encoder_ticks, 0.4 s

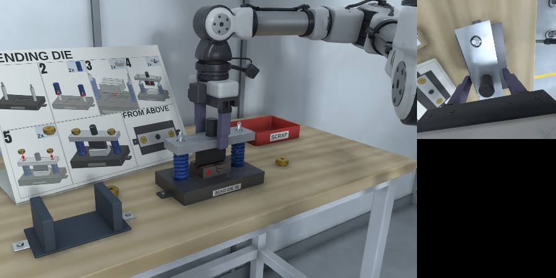R joints 47 100 -84 125 102 -89 -12, 613 108 824, 0 -1 -100, -100 0 0, 70. Torso joints 500. Base. Camera 1 538 1061, 78 -54 -31, -56 -83 2
2586,3187,1091,3471,3204,1032,1914,70,500,0,0,2048

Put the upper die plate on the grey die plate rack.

2587,3187,1091,3471,3204,1032,1914,42,500,0,0,2048
